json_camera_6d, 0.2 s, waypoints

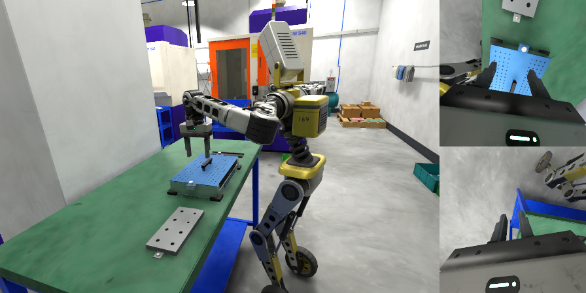R 365 -194 1568, 5 95 31, 9 31 -95, 24. L -83 29 864, 5 95 31, -94 -6 33, 66. Base. Camera 478, -5 -95 -32
{"right": {"position": [0.365, -0.194, 1.568], "rotation": [0.995, -0.075, 0.067, 0.087, 0.309, -0.947], "gripper": 0.024}, "left": {"position": [-0.083, 0.029, 0.864], "rotation": [-0.330, 0.312, -0.891, -0.943, -0.055, 0.329], "gripper": 0.066}, "base": [0.000, 0.000, 0.000]}

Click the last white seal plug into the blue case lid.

{"done": true}
